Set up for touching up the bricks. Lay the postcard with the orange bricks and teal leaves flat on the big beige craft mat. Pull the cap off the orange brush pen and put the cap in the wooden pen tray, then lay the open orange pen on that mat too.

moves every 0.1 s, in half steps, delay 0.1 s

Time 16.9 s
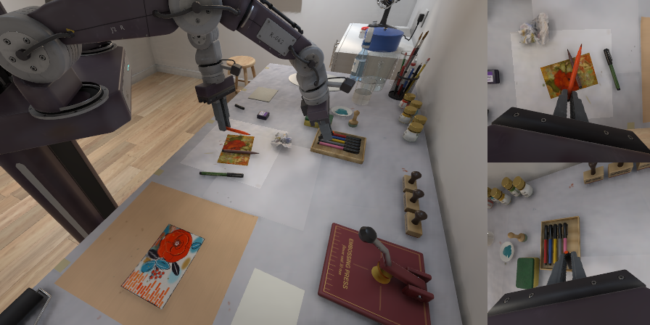C543 R565607391543589512479523405014e478517372 L484606402513598488435500424009e434491425

R511538504
R502526502
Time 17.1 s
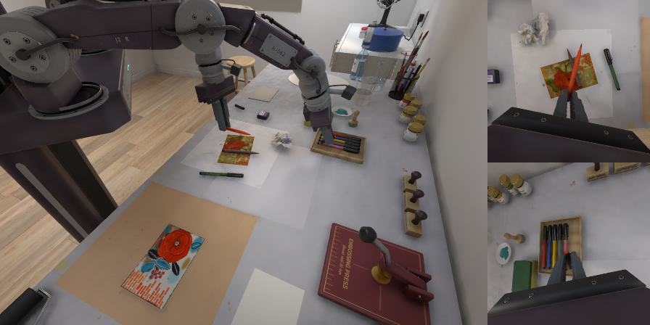C543 R567612392544589513480524405014e479525372 L484606402513598488435500424009e434491425

hold
R496500501502500498514
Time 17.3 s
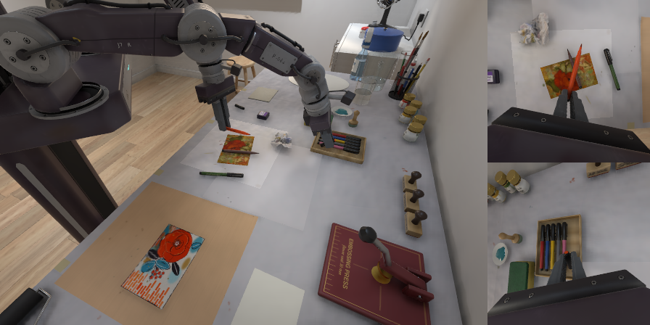C543 R567615392544589513480524405014e479529372 L484606402513598488435500424009e434491425

R496498501500500500510
hold
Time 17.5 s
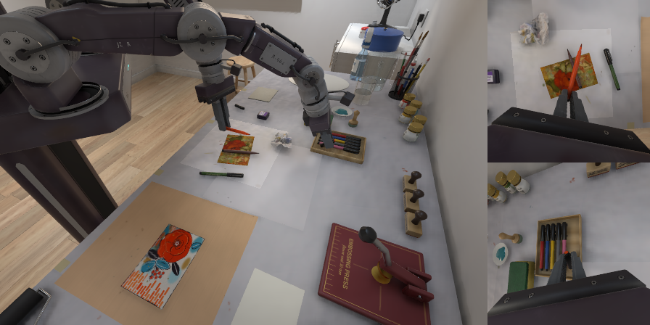C543 R567615392544589514480525405018e479529372 L484606402513598488435500424009e434491425

hold
hold
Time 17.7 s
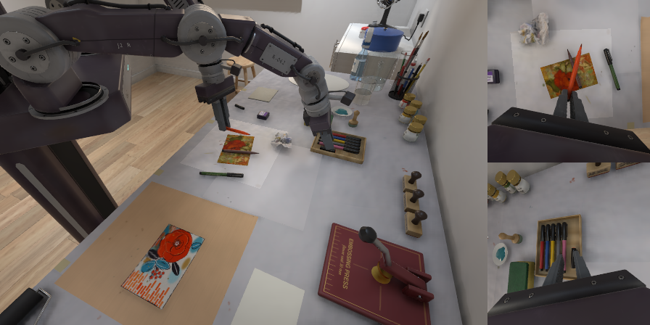C543 R568615392544589513480524405024e479530372 L484606402513598488435500424009e434491425

hold
hold
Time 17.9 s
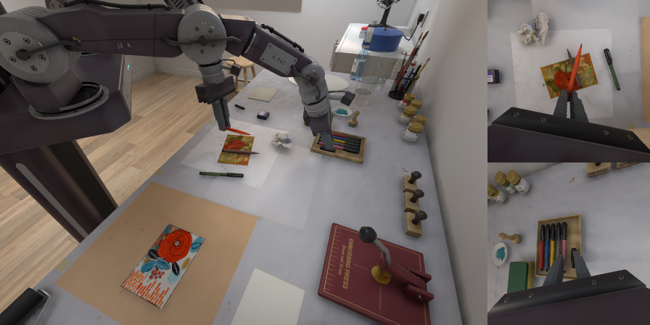C543 R567615392544589513480524405024e479530372 L484606402513598488435500424009e434491425

hold
R494480499
R487460499
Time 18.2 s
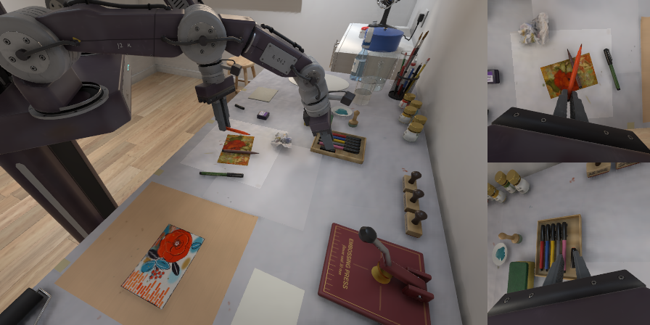C543 R567615392544589513480524405024e479530372 L484606402513598488435500424009e434491425

R469442496499502504500
R446436495498506511504
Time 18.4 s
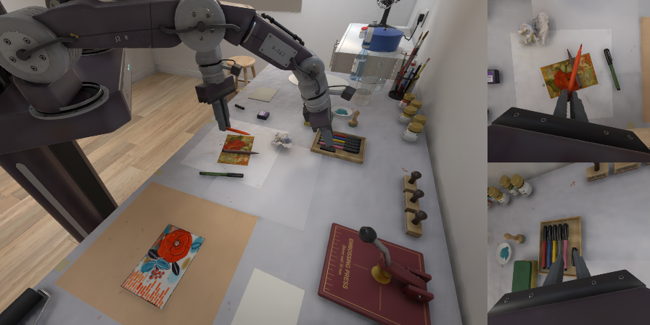C543 R566610391544589513480524405024e479524372 L484606402513598488435500424009e434491425

R419450495498512521500
R399468495498516531500
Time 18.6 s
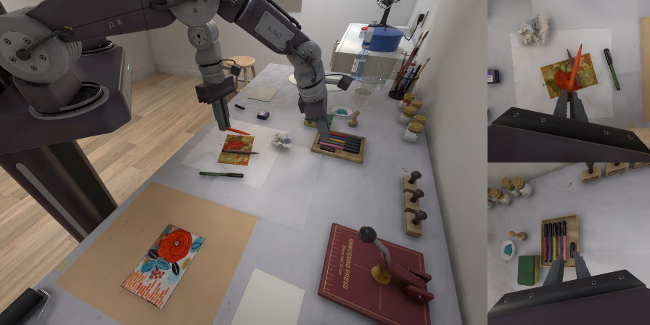C543 R560603391540591511476523406025e478513372 L484606402513598488435500424009e434491425

R391478494497518535500
R389480495499518535500
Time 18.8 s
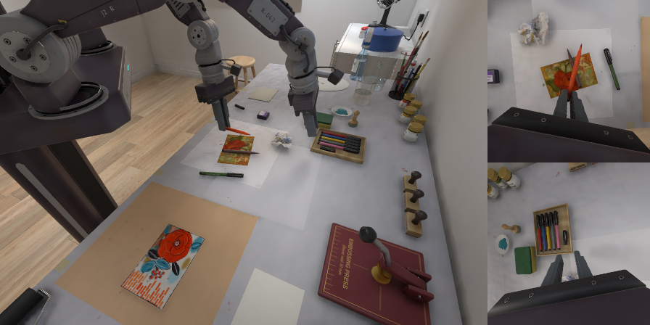C543 R549601390530595509468519407028e475505372 L484606402513598488435500424009e434491425

R387482497501518535500
R387482497501518535500
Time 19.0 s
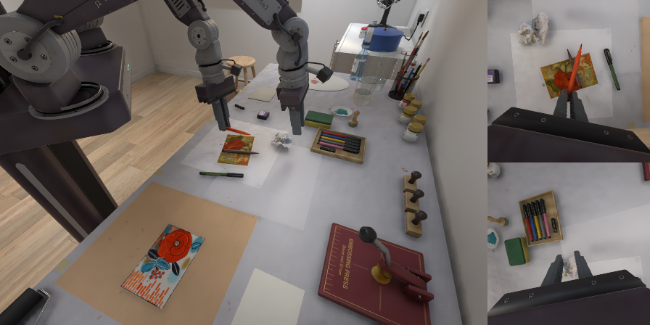C543 R537599390520598507460515410028e472499373 L484606402513598488435500424009e434491425

R389480497503520534500
R391480498505520534500
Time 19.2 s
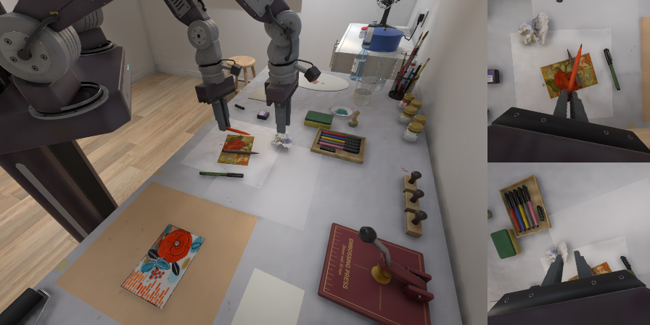C543 R526597389509599507452511413028e469493373 L484606402513598488435500424009e434491425

R395480498505520534500
R398484501507520533500
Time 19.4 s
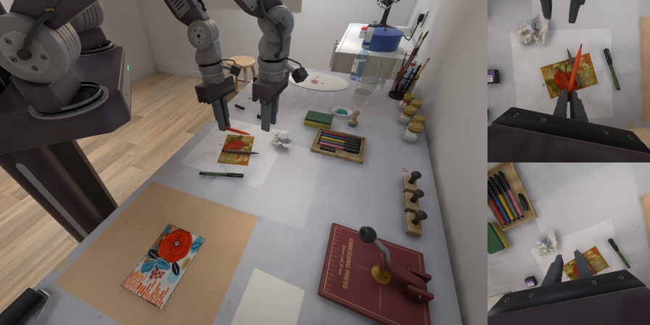C543 R515595389498600509445507417028e467489372 L484606402513598488435500424009e434491425

R411496506508516527500
R427512513506512519500
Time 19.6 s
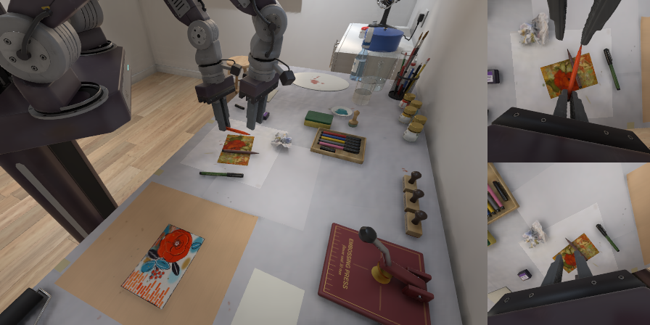C543 R507594389490599511440503420028e465486371 L484606402513598488435500424009e434491425

R445528520
R460538525
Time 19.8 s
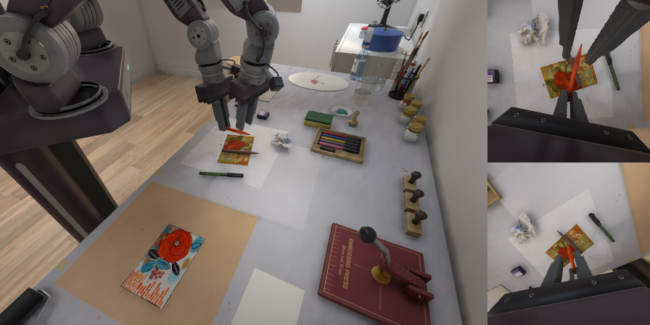C543 R498596391484598514436501424028e464485370 L484606402513598488435500424009e434491425

R475536518
R486528509
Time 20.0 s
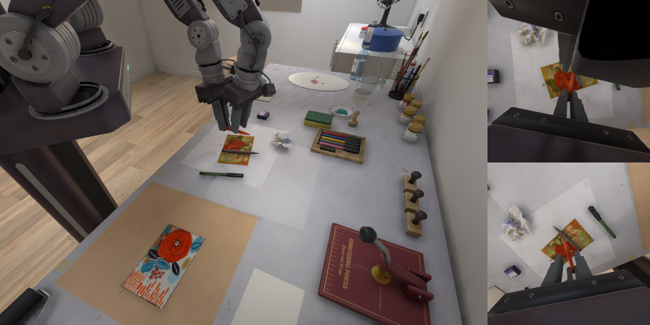C543 R494600393483597514435500424028e464486372 L484606402513598488435500424009e434491425

R493514504
hold
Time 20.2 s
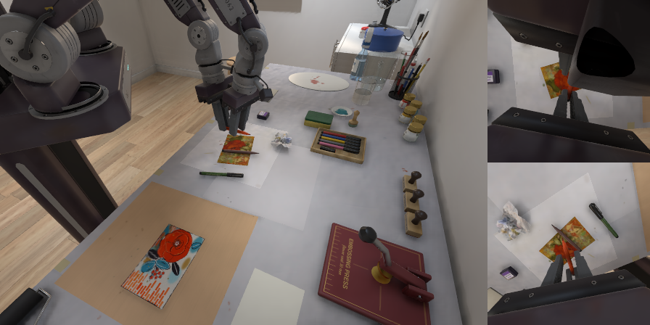C543 R493603394483597514436500424028e465487373 L484606402513598488435500424009e434491425

hold
R498498500500500500473
hold
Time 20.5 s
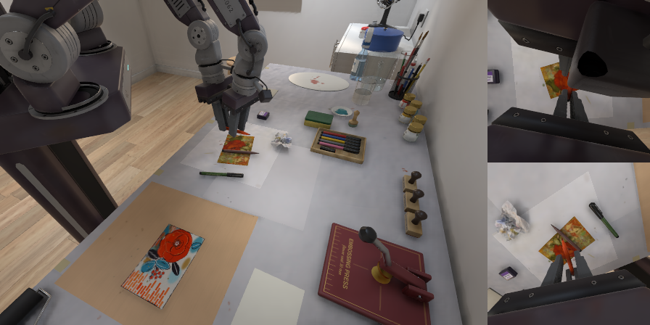C543 R493603394483597515436500424028e465488373 L484606402513598488435500424009e434491425

hold
hold
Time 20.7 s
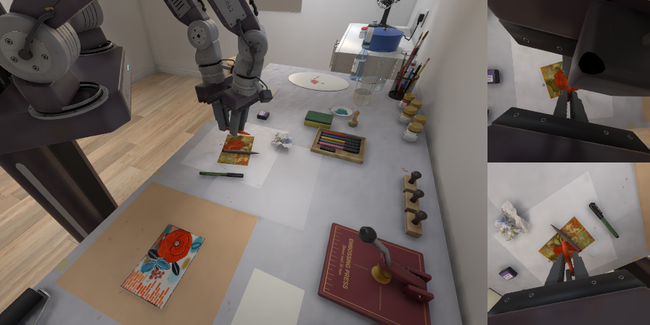C543 R493603394483597515435500424009e465488373 L484606402513598488435500424009e434491425

R498498500
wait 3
L498498502500498500523
hold
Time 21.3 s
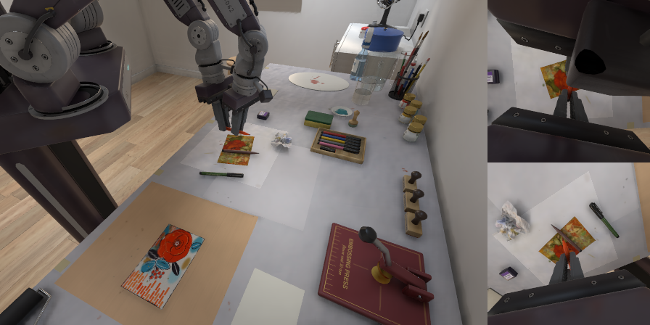C543 R493603394483597515435500424009e466488373 L484606402513598488435500424009e434491425

hold
hold
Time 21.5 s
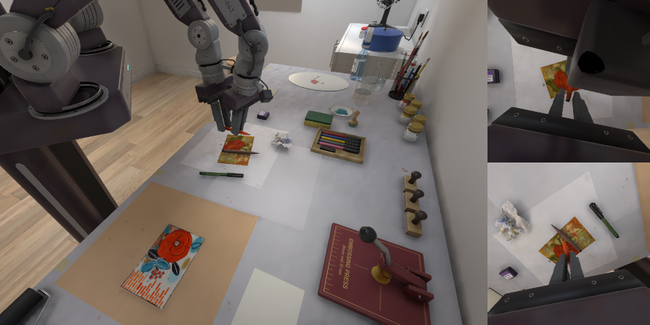C543 R493603394483597515436500424009e466488373 L484606402513598488436499423031e434491425

hold
hold
L493490504500500500505
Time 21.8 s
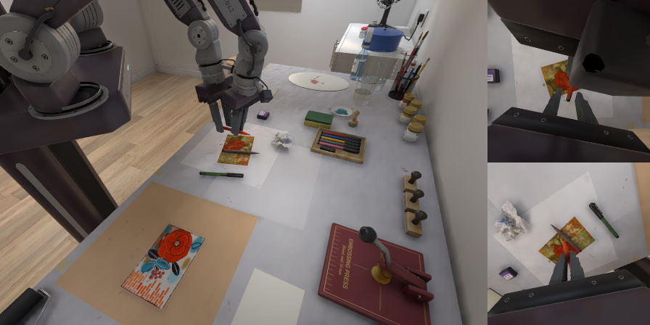C543 R493603394483597515436500424009e466488373 L484606402513598489436500423032e434491425

L486474509
R505496495 L470460525500500500510
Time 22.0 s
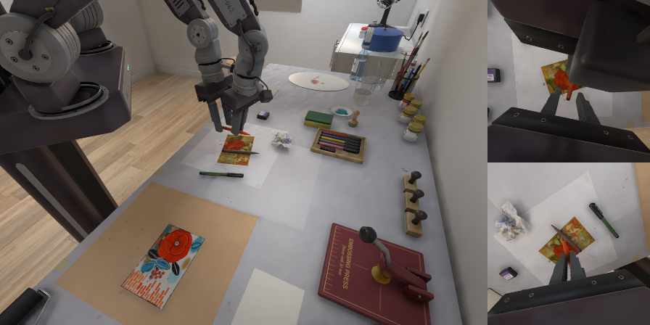C543 R493603394483597515436500424009e466488373 L483604403513599489436499423037e434491425

R517494482 L448456544
R520494461500506500500 L430460556500500500509
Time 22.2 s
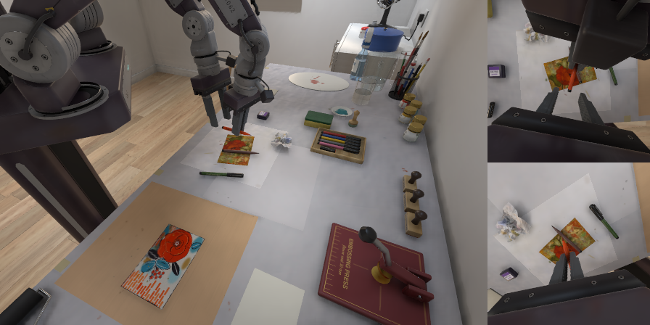C543 R494603393482597515436500424009e466488373 L479600406513598488436500423047e431487427

R513496438500518502500 L425468561
R500498422502528502500 L432476555502500502504
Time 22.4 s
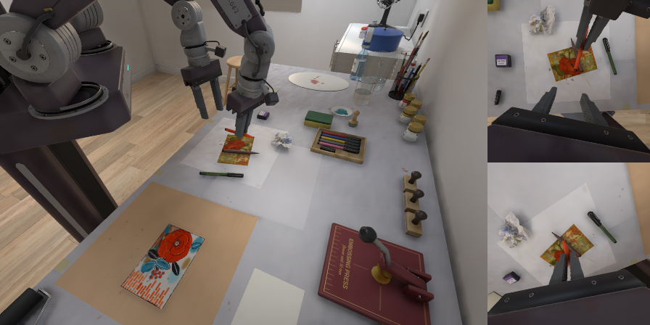C543 R497603388483597516433500426009e467489370 L472596412514598488436500423056e426480430

R488502415502534502500 L447484542
R481504410500536502500 L468490525
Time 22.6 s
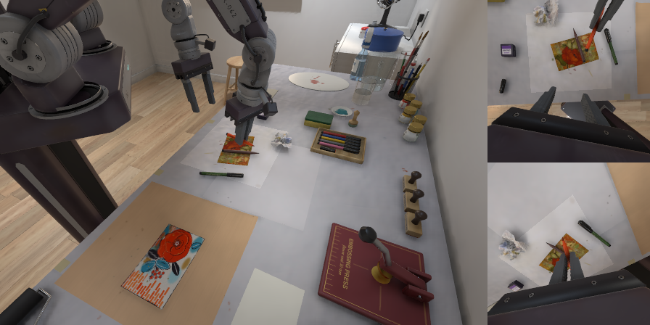C543 R497603379484597519425500434009e467488364 L465594417514598489436500423060e422475434

R479506408501538504500 L486496511
R479506410502538502500
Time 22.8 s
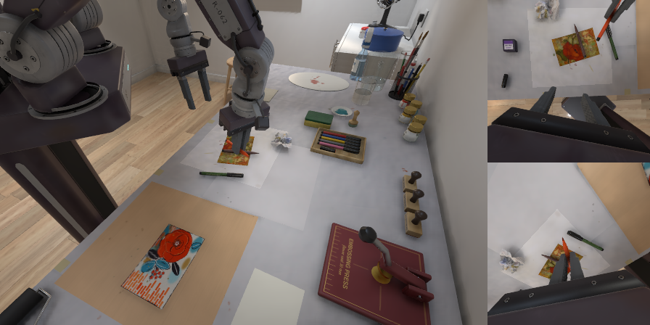C543 R495603369486597522416500445009e467487357 L463593419514598489436500423060e420473435

R479504410502538502500 L496500501500500500500
R477504411502538502500
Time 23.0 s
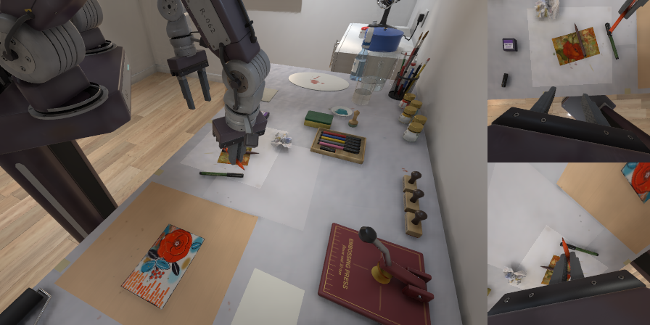C543 R493604360489596526409501458009e466486350 L463593419513599489436500423060e420473435

R477504411503536504500
R479506410502536502500 L498498502
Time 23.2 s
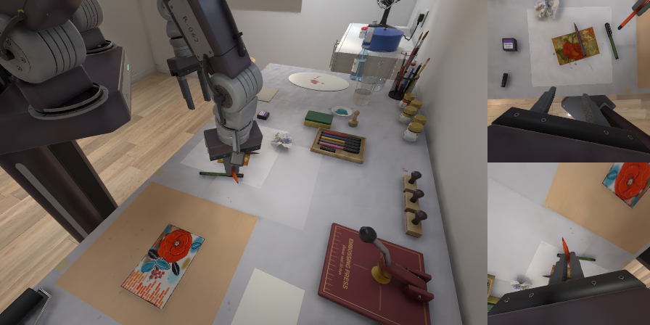C543 R490605350492595529404501471009e464486343 L463593419513598489436500423060e420473435

R481506408502538502500
R479506408502538502500
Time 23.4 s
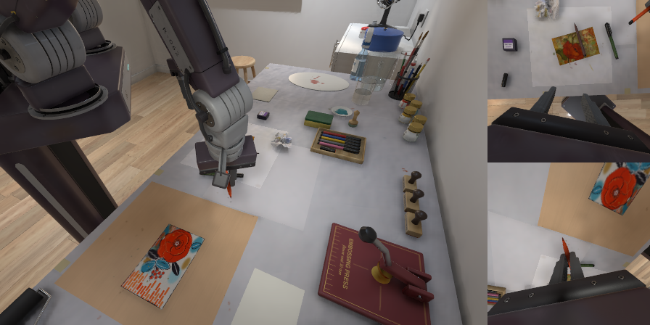C543 R489606340496595531401501484009e462486335 L463593420513598489436500423060e420473436

R479506408502538502500
R481506410502538500500
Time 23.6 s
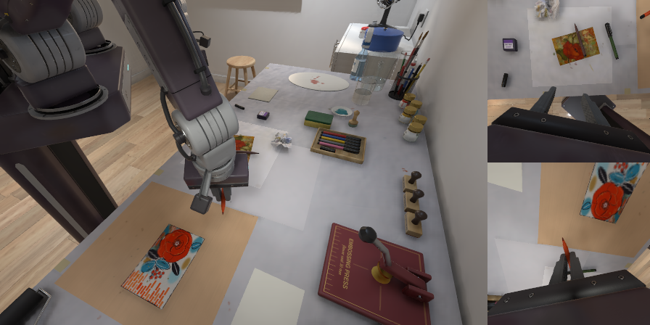C543 R486606330500594533400500498009e459487328 L463593420513598489436500423060e420473436

R481504410502538500500
R481506412502536500500
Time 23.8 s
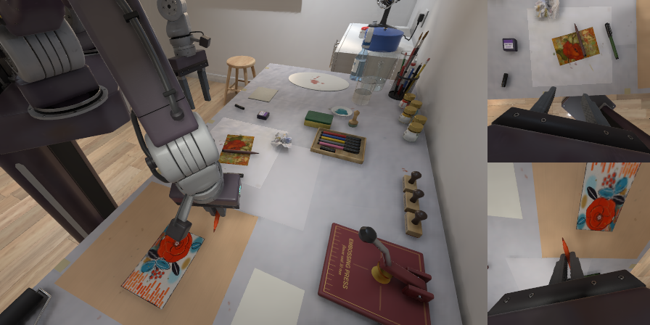C543 R485607320505594534401500513009e456489321 L463593420513598489436500423060e420473436

R482508416502536500500
R485514428502532500500
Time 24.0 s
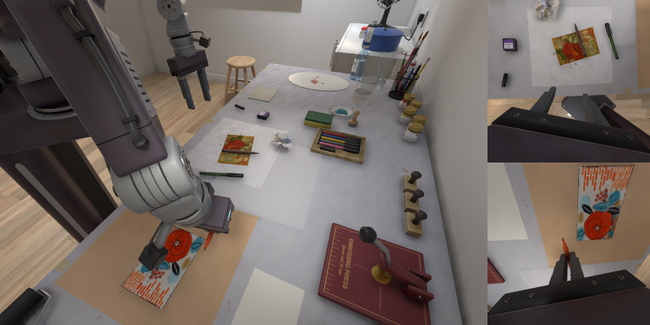C543 R483608311509593535403500526009e452491315 L463593420513598489436500423060e420473436

R488524443500522500500
R493536465500512500500
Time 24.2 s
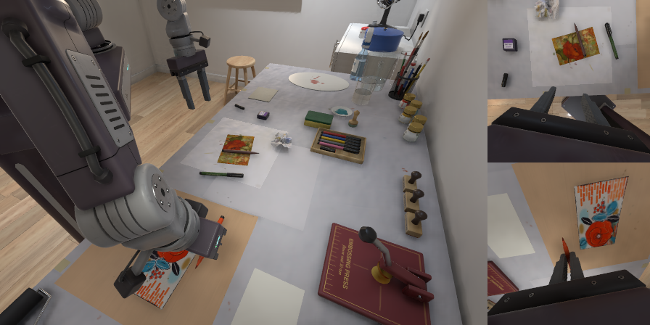C543 R481610304513593535407500536009e449494310 L463593419513598489436500423060e420473436

R497546484
R500544498
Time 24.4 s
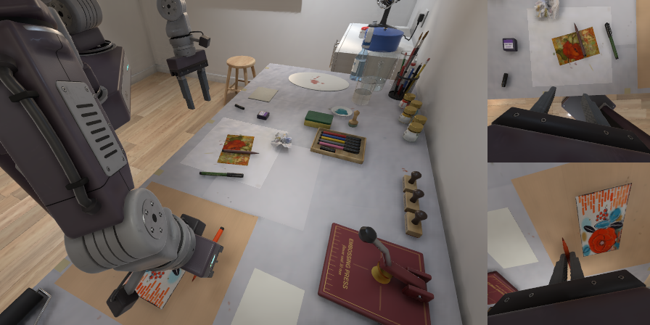C543 R481614300514593535408500539009e448498307 L463593420513598489436500423060e420473436

R498532502
R498516500
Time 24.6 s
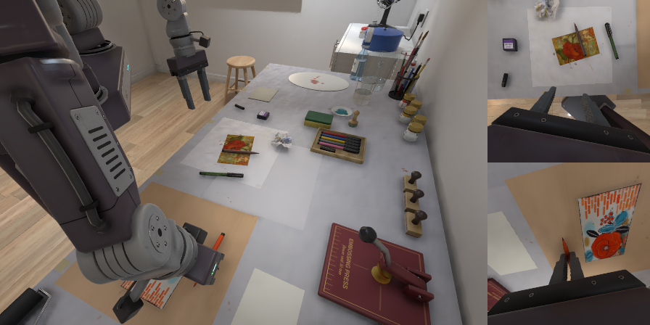C543 R481619300514593534408500539009e449502305 L463593420513598489436500423060e420473436

R498504500
R498500502498502500515
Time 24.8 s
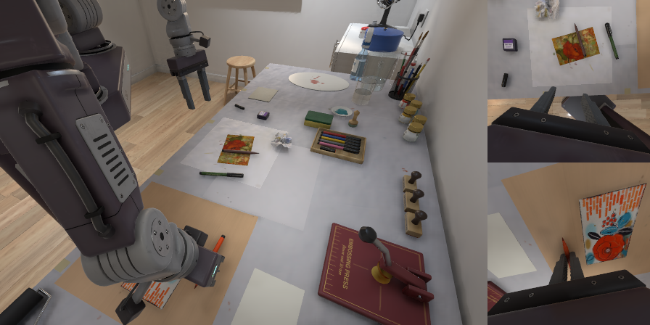C543 R481620300514593534408500539009e450503305 L463593420513598489436500423060e420473436

hold
R500498502500500500500
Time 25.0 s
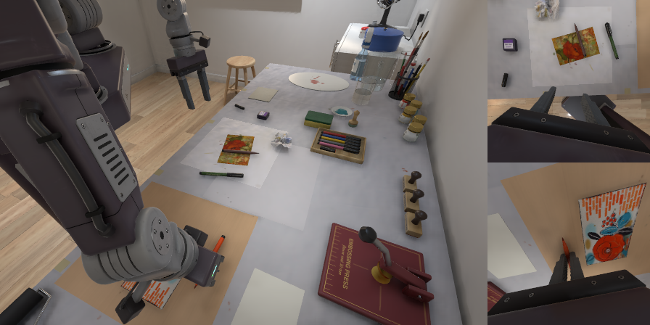C543 R481620300515593533408500540009e450503305 L463593420513598489436500423060e420473436

hold
R498498500
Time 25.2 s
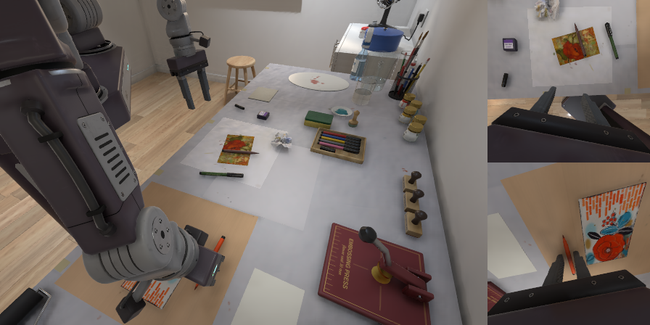C543 R481620300514593534408500540024e450503305 L463593420513598489436500423060e420473436

hold
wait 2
R498480500
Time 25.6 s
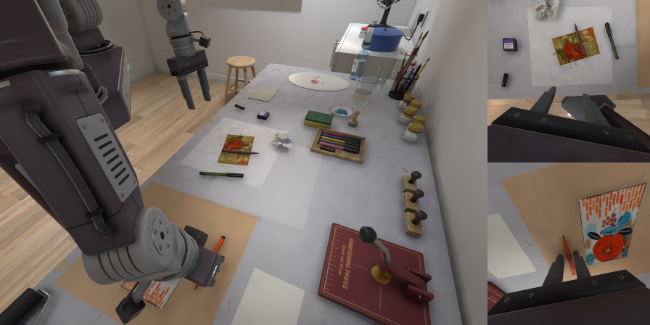C543 R481620300514593534408500540024e450503305 L463593420513598489436500423060e420473436

R498456500498500500514
R498428498492500502500
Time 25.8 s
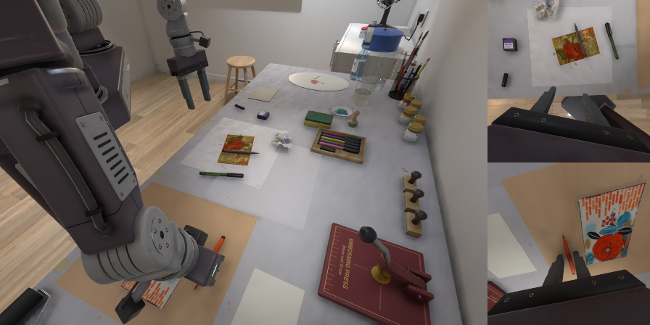C543 R481619300514593534408500540024e449502305 L463593420513598489436500423060e420473436

R497408496487500505519
R494400493483500508500
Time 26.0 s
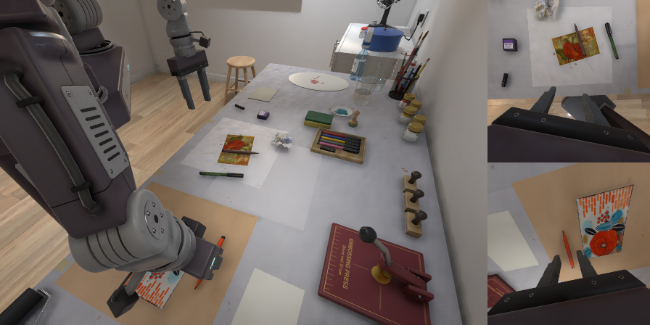C543 R481612300514594531408500540038e448496308 L463593419513599489436500423060e420473436

R494404491482500510506
R495424495486500509500
